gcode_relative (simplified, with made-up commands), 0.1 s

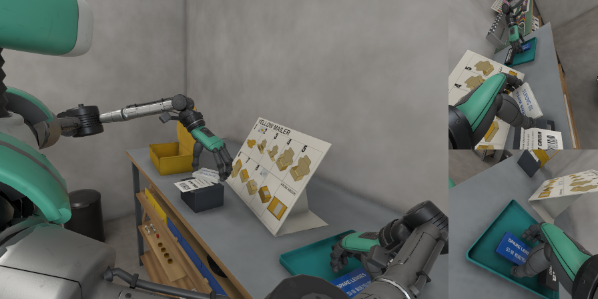R 653 -258 808, 10 -2 -99, 12 99 -1, 73, tips 15 3 125, 21 91 126, 4 91 125, -12 92 121, -28 93 108. L 528 149 932, 1 -1 -100, -43 90 -1, 84, tips 15 2 125, 21 -98 126, 4 -98 125, -12 -97 122, -27 -92 108. Base. Camera 164 -464 1224, 54 79 -29, 83 -55 4

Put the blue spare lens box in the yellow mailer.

T1 G91 G1 X0.1 Y-0.6 Z-2.0 A0.0 B0.0 C0.0 S73.4
T2 G91 G1 X0.0 Y0.0 Z0.0 A0.0 B0.0 C0.0 S69.7
